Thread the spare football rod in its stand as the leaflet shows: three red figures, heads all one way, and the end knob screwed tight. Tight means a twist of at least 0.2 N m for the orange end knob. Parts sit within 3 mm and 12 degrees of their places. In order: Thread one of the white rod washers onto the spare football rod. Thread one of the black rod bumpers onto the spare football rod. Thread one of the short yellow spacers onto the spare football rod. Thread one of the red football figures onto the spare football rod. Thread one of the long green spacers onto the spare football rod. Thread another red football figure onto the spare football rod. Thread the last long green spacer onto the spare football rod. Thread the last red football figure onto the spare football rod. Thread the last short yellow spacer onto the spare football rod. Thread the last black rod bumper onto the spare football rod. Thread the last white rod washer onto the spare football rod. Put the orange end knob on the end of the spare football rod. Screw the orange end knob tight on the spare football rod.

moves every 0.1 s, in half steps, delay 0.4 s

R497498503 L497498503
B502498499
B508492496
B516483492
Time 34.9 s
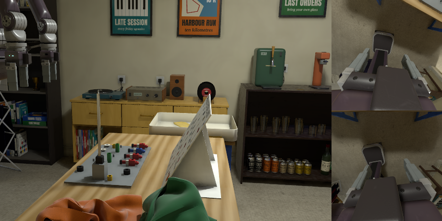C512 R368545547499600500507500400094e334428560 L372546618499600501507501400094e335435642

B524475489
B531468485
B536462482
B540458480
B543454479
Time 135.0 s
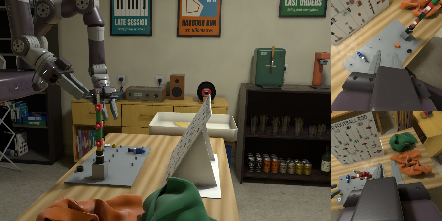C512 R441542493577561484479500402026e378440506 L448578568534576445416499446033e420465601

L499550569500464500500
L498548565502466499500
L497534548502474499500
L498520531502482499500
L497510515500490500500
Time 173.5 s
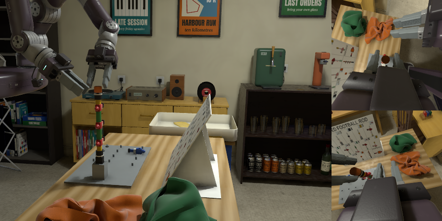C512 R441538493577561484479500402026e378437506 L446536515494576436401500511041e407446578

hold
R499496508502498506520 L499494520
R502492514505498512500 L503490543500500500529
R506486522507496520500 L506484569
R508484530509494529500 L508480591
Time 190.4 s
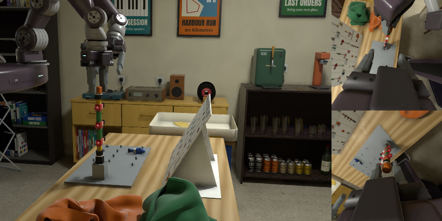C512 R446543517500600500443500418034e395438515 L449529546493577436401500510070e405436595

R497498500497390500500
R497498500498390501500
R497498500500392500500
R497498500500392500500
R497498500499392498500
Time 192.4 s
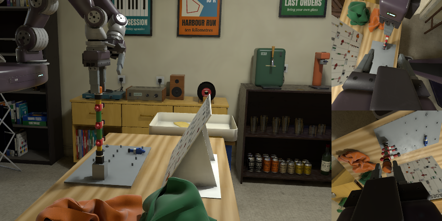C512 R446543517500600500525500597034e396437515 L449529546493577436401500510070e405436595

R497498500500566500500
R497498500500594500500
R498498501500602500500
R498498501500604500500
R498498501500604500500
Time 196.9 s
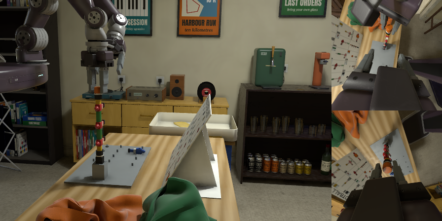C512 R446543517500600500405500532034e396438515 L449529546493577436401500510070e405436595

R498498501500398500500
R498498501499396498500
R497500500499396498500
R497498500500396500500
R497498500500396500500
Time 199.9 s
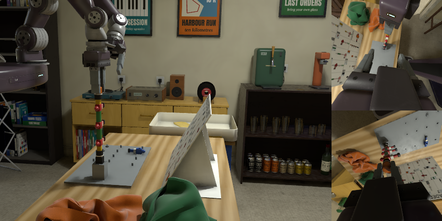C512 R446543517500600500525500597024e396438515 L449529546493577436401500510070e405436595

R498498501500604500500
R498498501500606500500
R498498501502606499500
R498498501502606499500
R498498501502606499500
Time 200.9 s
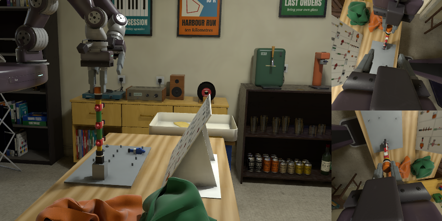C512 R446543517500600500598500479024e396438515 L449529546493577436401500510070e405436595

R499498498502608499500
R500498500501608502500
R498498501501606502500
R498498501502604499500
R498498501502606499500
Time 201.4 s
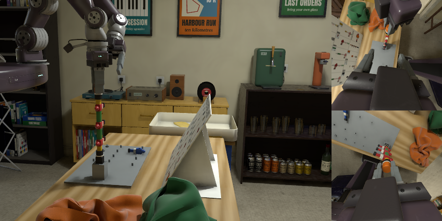C512 R446543517500600500535500406024e395438515 L449529546493577436401500510070e405436595

R498498501502608499500
R498498501502606499500
R498498501502606499500
R498498501502606499500
R497498500502606499500
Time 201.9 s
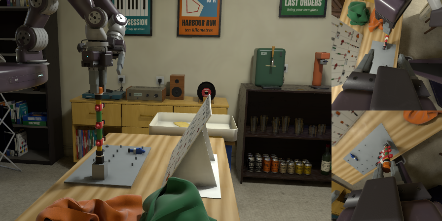C512 R446543517499600500439499420024e396438515 L449529546493577436401500510070e405436595

R497498500502606499500
R498498501500606497500
R498498501499606498500
R498498501500606500500
R497498500500598500500
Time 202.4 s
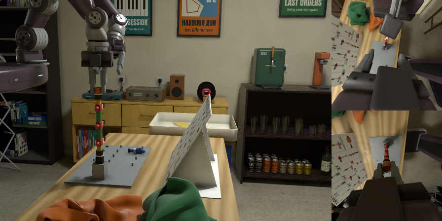C512 R446543517499600500400499509024e396438515 L449529546493577436401500510070e405436595

R497498500500560500500
R497498500500522500500
hold
hold
R497498500500500500514
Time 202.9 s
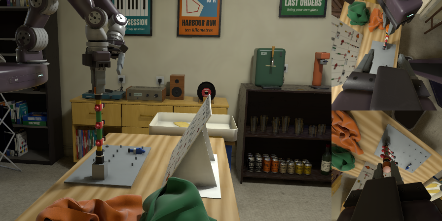C512 R446543517499600500451500587024e396438515 L449529546493577436401500510070e405436595

R497498500500500500510
hold
hold
R498498501499492498500
R498498501499456498500
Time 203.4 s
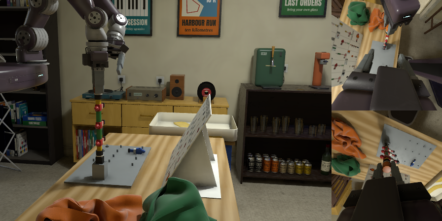C512 R446543517500600500460500592036e396438515 L449529546493577436401500510070e405436595

R497500500500416500500
R497500500500398500500
R497498500500394500500
R498498501500392500500
R498498501500394500500
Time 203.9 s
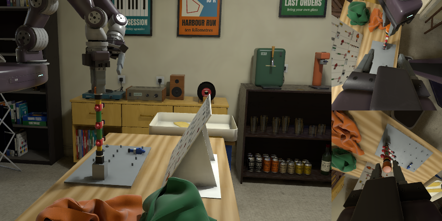C512 R446543517500600500440500580034e395438515 L449529546493577436401500510070e405436595

R497498500500394500500
R497498500500394500500
R497498500500394500500
R497498500500394500500
R497498500500394500500
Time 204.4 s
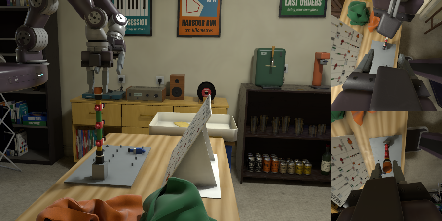C512 R446543517500600500400500493034e395438515 L449529546493577436401500510070e405436595

R498498501500394500500
R498498501499392498500
R497500500499394498500
R497500500500394500500
R497498500500394500500
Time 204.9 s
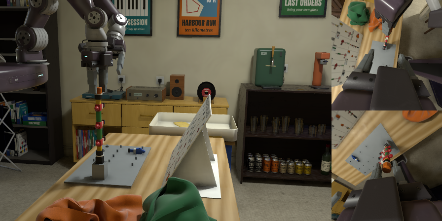C512 R446543517500600500452500412034e395438515 L449529546493577436401500510070e405436595

R498498501499394498500
R498498501499394498500
R497498500500394500500
R497498500500394500500e507496499 Le502504499
R497498500499394498500
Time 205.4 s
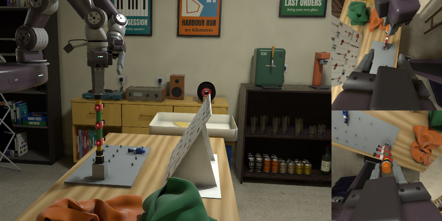C512 R446543517500600500549500413034e395438515 L449529546493577436401500510070e405436595

R498498501499392498500
R498498501499392498500
R497498500499394498500
R497498500499394498500
R497498500500394500500
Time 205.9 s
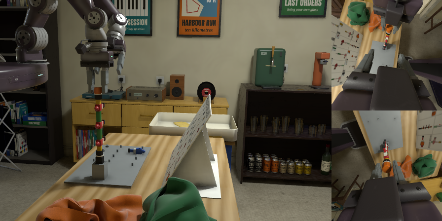C512 R446543517500600500600500494034e396438515 L450529546493577436401500510070e405437595

R498498501500394500500
R500498500500400500500
R497498500500438500500
R497498500500478500500
hold
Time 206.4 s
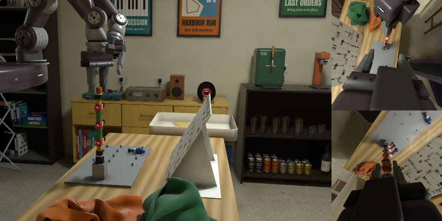C512 R446543517500600500558500581034e396438515 L449529546493577436401500510070e405437595

R497500500499502498481
hold
R497498500500500500500
hold
R498498501500508500500
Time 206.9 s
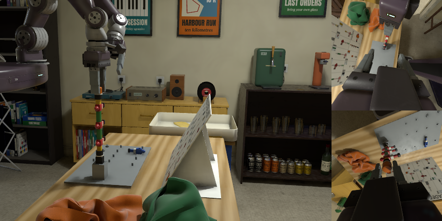C512 R446543517500600500524500597029e396438515 L449529546493577436401500510070e405437595

R498498501500546500500
R497498500500586500500
R497498500502604499500
R497498500502608499500
R498498501500608500500
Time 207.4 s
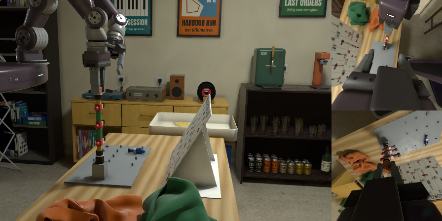C512 R446543517500600500531500595024e396438515 L449529546493577436401500510070e405437595

R498498501500608500500
R498498501502610499500
R498498501502610499500
R498498501502610499500
R498498501502608499500
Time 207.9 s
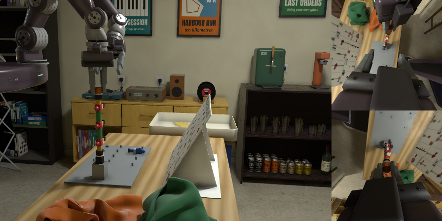C512 R446543517500600500596500527024e396438515 L449529546493577436401500510070e405437595

R498498501502608499500
R498498501502608499500
R500498500502608499500
R500500500500608500500
R498498501500608500500
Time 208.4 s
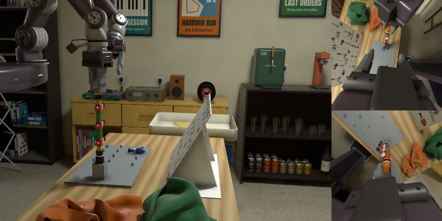C512 R446543517500600500573500431024e396438515 L449529546493577436401500510070e405437595

R498498501502608499500
R498500501502608499500
R497500500502610499500
R497500500502608499500
R498500501502608499500
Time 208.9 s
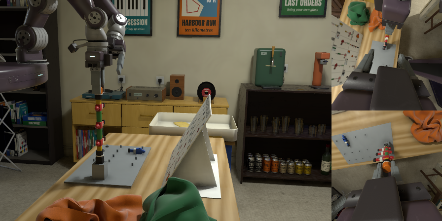C512 R446543517500600500479500402024e396438515 L449529546493577436401500510070e405437595

R498500501502608499500
R500498500502610499500
R500498500502610499500
R498500501502608499500
R497500500502608499500
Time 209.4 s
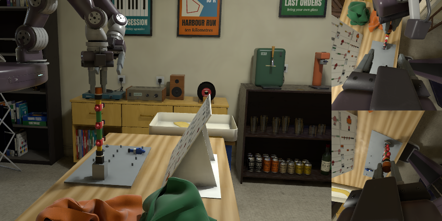C512 R446543517500600499406499467024e396438515 L449529546493577436401500510070e405437595

R497498500502604499500
R497498500500580500500
R497498500500470500500
hold
hold
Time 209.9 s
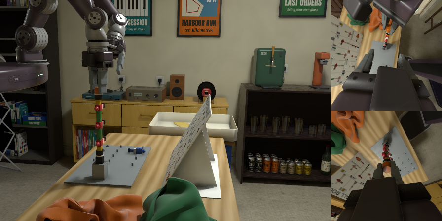C512 R446543517500600501422499563024e396438515 L449529546493577436401500510070e405437595

hold
hold
R498498501500498500514
R498498501500498500510
hold
R497498500500500500500
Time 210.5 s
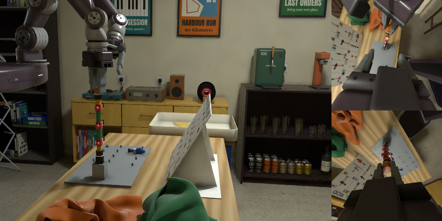C512 R446543517500600501420499560024e396438515 L449529546493577436401500510070e405437595

R497498500500484500500
R497498500500446500500
R497500500499414498500
R497500500499402498500
R497498500500398500500
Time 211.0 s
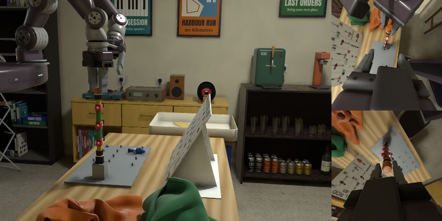C512 R446543517499600501419499558034e396438515 L449529546493577436401500510070e405437595

R498498501500400500500
R498498501500400500500
R497498500500400500500
R497498500500400500500
R497498500500400500500
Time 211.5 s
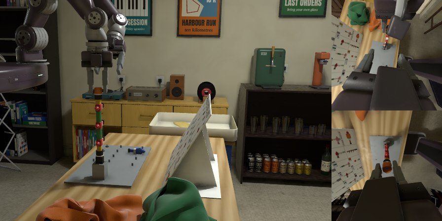C512 R446543517500600500402500480034e396438515 L449529546493577436401500510070e405437595

R497498500500416500500
R497500500500454500500
hold
hold
R498498501500500500480
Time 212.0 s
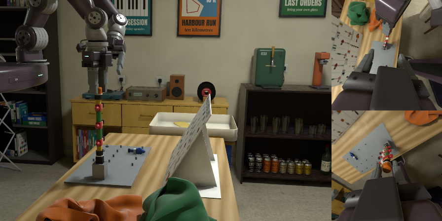C512 R446543517500600500458500409034e396438515 L449529546493577436401500510070e405437595

hold
hold
hold
R497498500502508499500
R497498500502526499500
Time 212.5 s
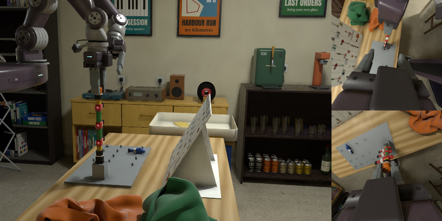C512 R446544517499600500470500405025e396438515 L449529546493577436401500510070e405437595

R498498501500540500500
R498498501500544500500
R498498501500546500500
R497498500500546500500
R497498500500544500500
R497498503502546499500
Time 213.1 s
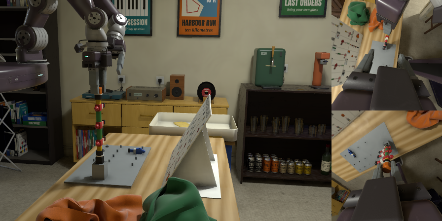C512 R446544517499600500454500411026e396438515 L449529546493577436401500510070e405437595

R497498503502546499500
R497498503500546500500
R498498501500540500500
R498498501500522500500
hold
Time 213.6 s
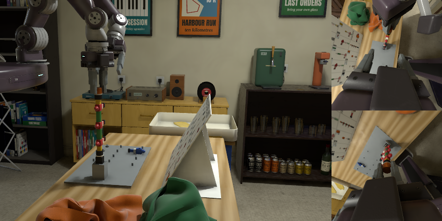C512 R446544517500600500422500437024e396438515 L449529546493577436401500510070e405437595

hold
R498498501500502500519
hold
hold
hold
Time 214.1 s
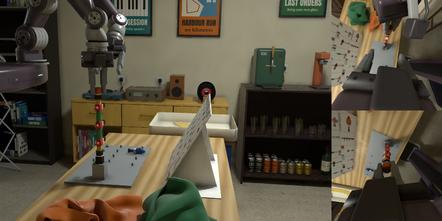C512 R446544517500600500409500459025e396438515 L449529546493577436401500510070e405437595

R497492500
R497478500
R490464498502500499500
R478452496502500493500
R458450491502500487500
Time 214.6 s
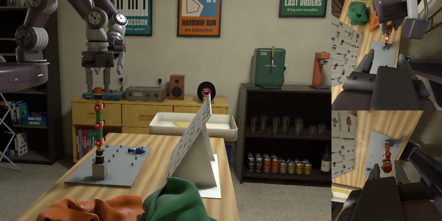C512 R446543517499600500408500460044e396438515 L449529546493577436401500510070e405437595

R434462485504500483500
R421478482506500479500
R418484481506500476500
R427486483504500480500
R448490489502500487500e445480497 Le500502500
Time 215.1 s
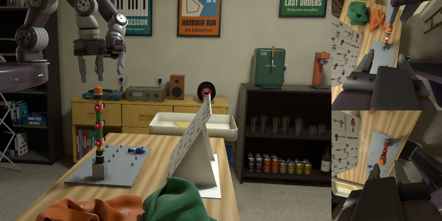C512 R440533516507600502409507460044e386432514 L450529546493577436401500510070e405437595

R471494494502500493500e473484499
R485498497500500497500e489490499 Le500500500
Re496496501
R497498500
hold
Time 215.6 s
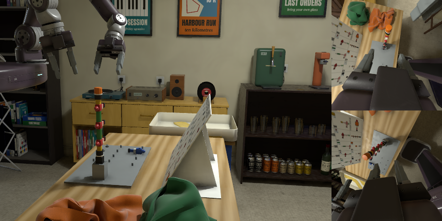C512 R422530511524597506411525461044e362424512 L449529546493577436401500510070e405437595

hold
hold
hold
R497498503
hold
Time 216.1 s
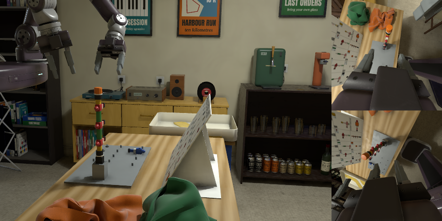C512 R421530511525597506411525461044e361422511 L449529546493577436401500510070e405437595

hold
hold
hold
hold
hold
hold
